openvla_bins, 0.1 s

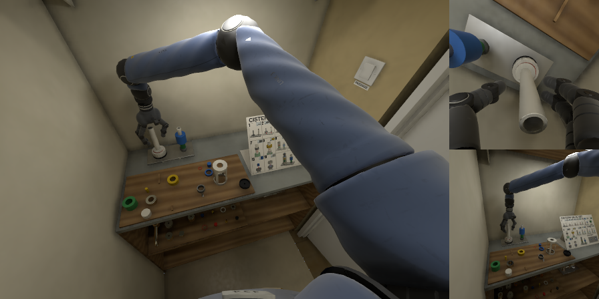R -369 -65 899, -8 69 72, -76 43 -49, 65, tips 0 -44 176, 15 43 178, -15 43 178. Camera 1540, 0 -71 -70

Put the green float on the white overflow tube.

128 117 116 129 127 127 110 128 128 128 128 128 128 128 128 128
